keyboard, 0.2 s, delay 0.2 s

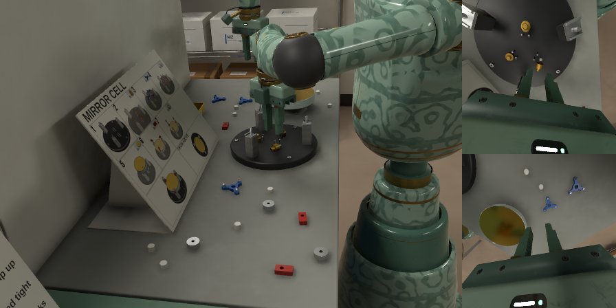R 32 431 1424, 0 100 0, -75 0 66, 27. L 66 500 1049, 1 100 0, 66 -1 -75, 26. Base. Camera 587, -4 48 88, 100 8 0

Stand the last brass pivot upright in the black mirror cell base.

L> f1 s1
